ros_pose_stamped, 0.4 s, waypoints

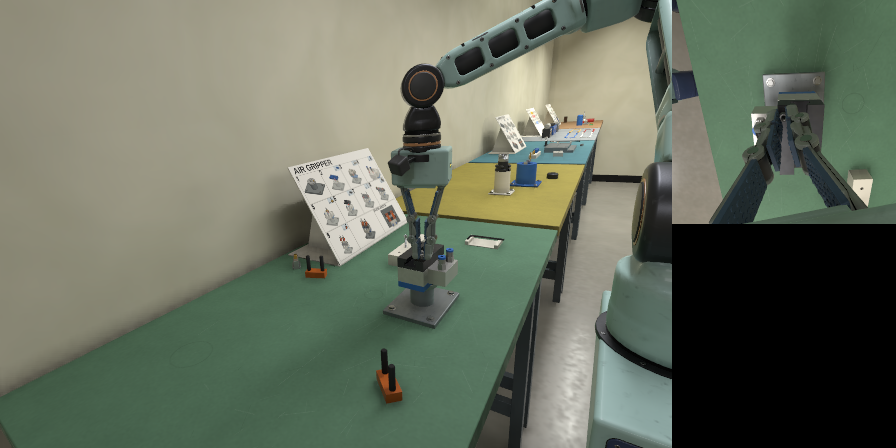R 374 -102 146, 0 0 -100, 97 23 0, 8. Base. Camera 115 488 400, 58 -76 -30, -80 -59 -8
pose: {position: {x: 0.3736, y: -0.1021, z: 0.1460}, orientation: {x: -0.622, y: -0.783, z: -0.002, w: 0.001}}
gripper: {position: 0.0076}
base: {forward: 0.0000, left: 0.0000, turn_left: 0.000}

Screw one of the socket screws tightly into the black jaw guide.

pose: {position: {x: 0.3719, y: -0.1021, z: 0.1449}, orientation: {x: -0.903, y: -0.430, z: 0.001, w: 0.000}}
gripper: {position: 0.0000}
base: {forward: 0.0001, left: 0.0000, turn_left: 0.000}
